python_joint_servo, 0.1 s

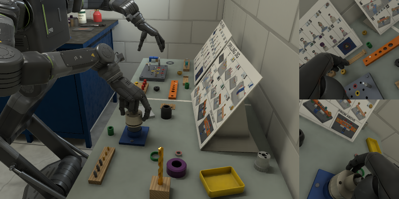R joints 68 60 -87 122 34 -77 84, 436 -251 893, -1 -1 -100, 97 -24 -1, 67, tips 15 6 125, 24 87 126, 6 87 125, -10 41 59, -22 41 53. L joints 73 70 -78 127 50 -70 62, 429 271 972, 0 0 -100, -100 0 0, 96, tips 15 12 123, 21 -106 124, 4 -106 125, -13 -107 122, -28 -104 102. Torso joints 327. Base. Camera 589 -980 1334, -12 88 -46, 99 13 -1
right.servo_j([1.185, 1.047, -1.515, 2.137, 0.596, -1.338, 1.473])
right.gripper.move(0.067)
right.move_thumb(0.015, 0.006, 0.125)
right.move_index(0.024, 0.087, 0.126)
right.move_middle(0.006, 0.087, 0.125)
right.move_ring(-0.010, 0.041, 0.059)
right.move_little(-0.022, 0.041, 0.053)
left.servo_j([1.273, 1.230, -1.358, 2.217, 0.877, -1.221, 1.080])
left.gripper.move(0.096)
left.move_thumb(0.015, 0.012, 0.123)
left.move_index(0.021, -0.106, 0.124)
left.move_middle(0.004, -0.106, 0.125)
left.move_ring(-0.013, -0.107, 0.122)
left.move_little(-0.028, -0.104, 0.102)
torso.move(0.327)
base.move(0.000, 0.000, 0.000)

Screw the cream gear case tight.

right.servo_j([1.230, 1.179, -1.562, 2.095, 0.779, -0.901, 0.910])
right.gripper.move(0.068)
right.move_thumb(0.015, 0.005, 0.125)
right.move_index(0.024, 0.088, 0.126)
right.move_middle(0.006, 0.088, 0.125)
right.move_ring(-0.010, 0.041, 0.064)
right.move_little(-0.021, 0.040, 0.056)
left.servo_j([1.274, 1.230, -1.358, 2.217, 0.877, -1.222, 1.079])
